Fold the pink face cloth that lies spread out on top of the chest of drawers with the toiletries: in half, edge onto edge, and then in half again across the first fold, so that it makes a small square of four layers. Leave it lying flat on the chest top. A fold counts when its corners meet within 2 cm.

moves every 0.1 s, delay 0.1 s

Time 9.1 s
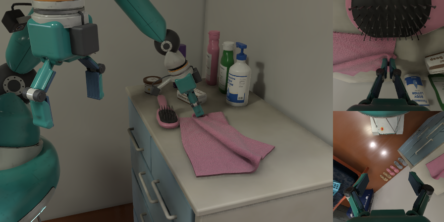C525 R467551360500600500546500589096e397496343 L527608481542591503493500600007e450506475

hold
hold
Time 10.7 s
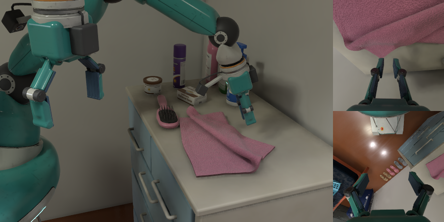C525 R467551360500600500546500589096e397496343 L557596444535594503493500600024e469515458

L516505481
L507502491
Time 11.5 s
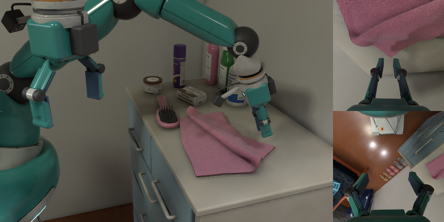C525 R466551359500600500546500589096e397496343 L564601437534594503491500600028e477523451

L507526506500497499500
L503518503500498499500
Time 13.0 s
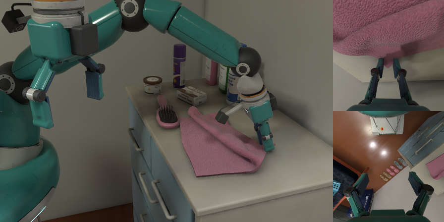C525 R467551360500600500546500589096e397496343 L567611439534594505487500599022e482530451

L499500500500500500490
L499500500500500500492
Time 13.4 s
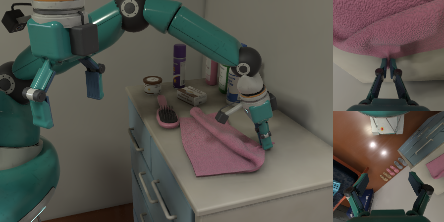C525 R467551360500600500546500589096e397496343 L567611439534594505487500599005e482530451

hold
hold
hold
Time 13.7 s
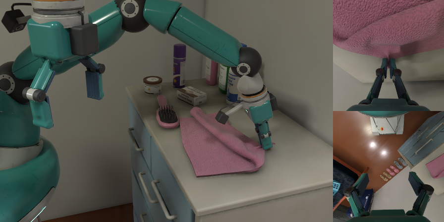C525 R467551360500600500546500589096e397496343 L567611439534594505487500599005e482530451

L500500500500500500490
hold
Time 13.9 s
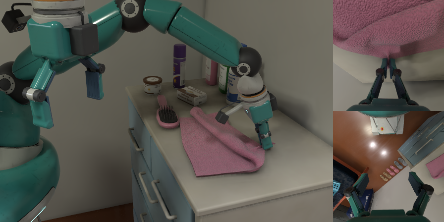C525 R467551360500600500546500589096e397496343 L567611439534594505487500599005e482530451

hold
hold
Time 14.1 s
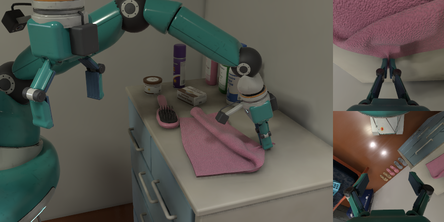C525 R467551360500600500546500589096e397496343 L567611439534594505487500599004e482531451

hold
L494489497
L487477494
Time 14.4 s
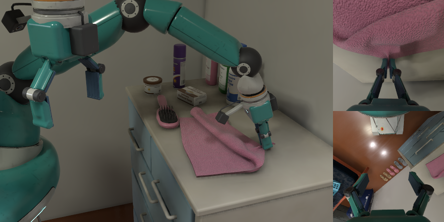C525 R467551360500600500546500589096e397496343 L567611439534594505487500599004e482531451

L481466490500494499500
L477462488500488499500
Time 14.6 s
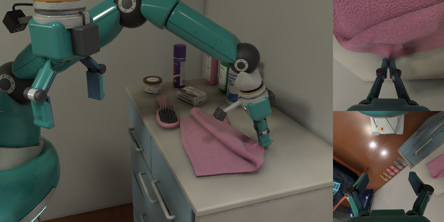C525 R467552360500600500546500589096e397496343 L565607438534594505487500599004e479526451

L476464487501484499500
L476468487501483499500
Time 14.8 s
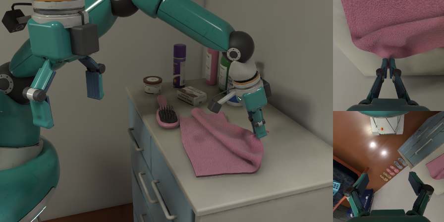C525 R467551360500600500546500589096e397496343 L560599435535594508478500598004e475520451

L476473487501483499500
L476479487501483499500
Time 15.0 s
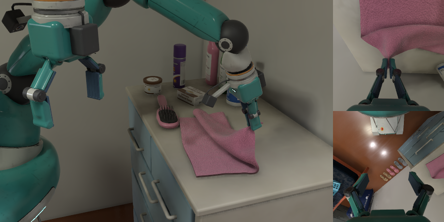C525 R467552360500600500546500589096e397496343 L554592432534593513466500594004e471515449

L476489487501483499500
L476498487501482499500
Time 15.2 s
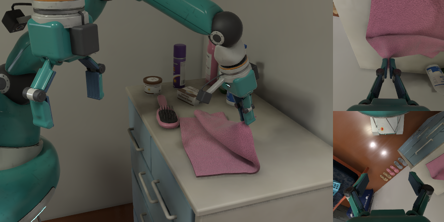C525 R467551360500600500546500589096e397496343 L549588430533593518455500589004e467511448

L476509486501482499500
L477516486501483499500
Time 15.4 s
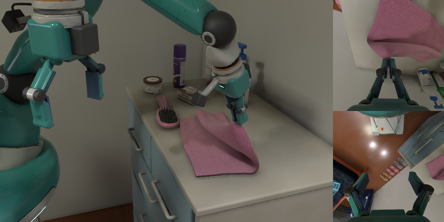C525 R467551360500600500546500589096e397496343 L544587427532592522443499582004e466510446

L476522487501483498500
L477525487501483498500
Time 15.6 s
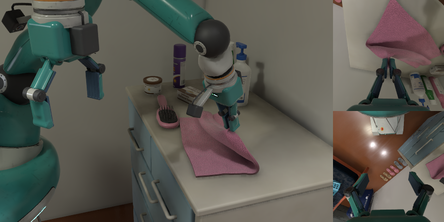C525 R467551360500600500546500589096e397496343 L539591424529592527433499574004e466510443

L482522490501486499500
L487516493500491500500
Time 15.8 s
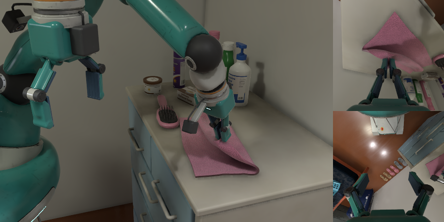C525 R467551360500600500546500589096e397496343 L534597421527591532424500565004e466511441

L493508497500495500500
hold
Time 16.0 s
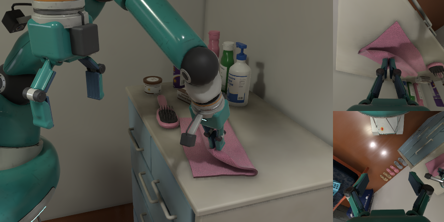C525 R467552359500600500546500589096e397496343 L531601419525591534420500560004e468512439

L499499500
hold
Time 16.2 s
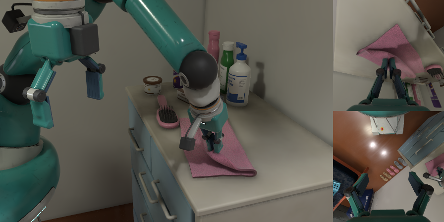C525 R467551360500600500546500589096e397496343 L530601419524591535419500558004e468512438

hold
hold
L490506496500501500500
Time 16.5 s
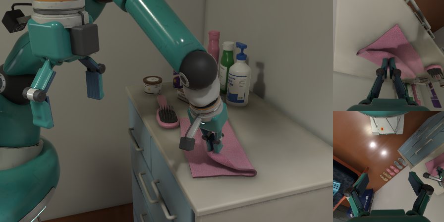C525 R467552360500600500546500589096e397496343 L530602419524591535419500558004e468512438

L481513493500503500500
L483514494500504500500
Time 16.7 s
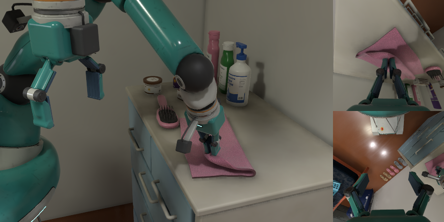C525 R467552360500600500546500589096e397496343 L527604418525591534420499560004e468512438

L490512497499503500500
L496507499499502500500
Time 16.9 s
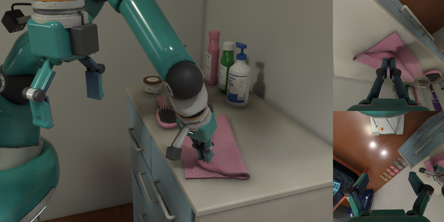C525 R467551359500600500546500589096e397496343 L524607417526591533422500562004e467511437

hold
hold
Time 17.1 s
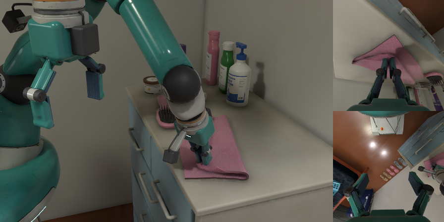C525 R467552360500600500546500589096e397496343 L524608417527591533422500563004e467512437

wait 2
L500499500500500500534
hold
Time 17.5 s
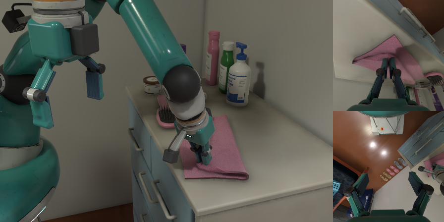C525 R467552360500600500546500589096e397496343 L524608417527591533422500563004e467512438

hold
L499499501
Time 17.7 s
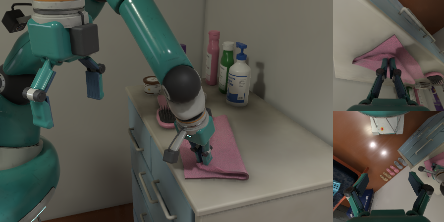C525 R467552360500600500546500589096e397496343 L524608416527591533423500563008e467512437

hold
hold
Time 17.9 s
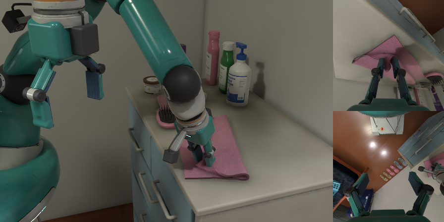C525 R467552360500600500546500589096e397496343 L524608417527591533422500563028e467512438

hold
L499494499500502501500
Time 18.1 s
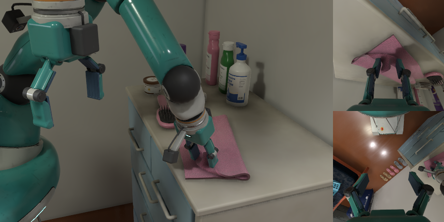C525 R467551360500600500546500589096e397496343 L524608417527591533422500563038e467512438

L498487497500505501500
L498483496499509502500
